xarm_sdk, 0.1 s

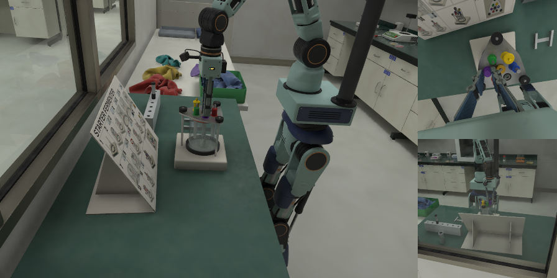R 416 194 213, 0 0 -100, 9 -100 0, 21. Base. Camera 478 1139 642, -7 -86 -50, -100 4 8
arm.set_servo_cartesian([415.8, 194.3, 213.1, 180.0, 0.0, 5.0])
arm.set_gripper_position(129)
base.move(0.0, 0.0, 0.0)

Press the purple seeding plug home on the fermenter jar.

arm.set_servo_cartesian([414.9, 195.4, 212.5, 180.0, 0.0, 5.0])
arm.set_gripper_position(200)
